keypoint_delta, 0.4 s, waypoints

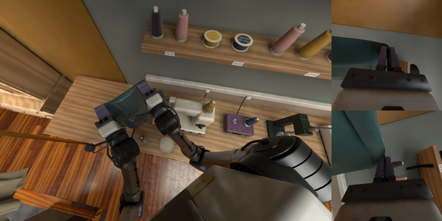R -92 375 248, -56 -12 82, 7 -99 -10, 3. L -232 374 149, -56 -13 82, 8 -99 -11, 7. Base. Head -34 69. Camera 1012, 0 93 36, 100 0 0

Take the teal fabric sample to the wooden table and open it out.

R500501500500503500500494499 L500501499500504502501495501 B586585428
